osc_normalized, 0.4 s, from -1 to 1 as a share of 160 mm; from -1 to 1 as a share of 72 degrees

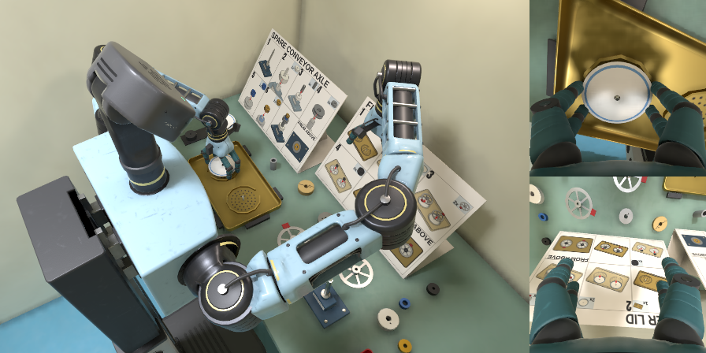R 562 -94 282, 0 0 -100, 0 100 0, 112, tips 19 -66 131, 19 66 131, -19 66 131, -19 -66 131. L 332 284 27, 0 -1 -100, 24 -97 1, 85, tips 19 50 131, 19 -51 131, -19 -50 131, -19 48 132. Base. Camera -19 -445 967, 36 51 -78, 82 -58 0

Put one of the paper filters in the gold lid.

[0.000, 0.000, 0.000, 0.000, 0.000, 0.000, -1.00, 0.000, 0.000, 0.000, 0.000, 0.000, 0.000, 0.000, 0.000, 0.000, 0.000, 0.000, 0.000, 0.001, 0.001, 0.004, 0.000, 0.000, 0.000, -0.61, 0.000, 0.041, -0.001, 0.000, -0.035, -0.002, 0.000, -0.035, -0.002, 0.000, 0.027, -0.001, 0.000, 0.000, 0.000]
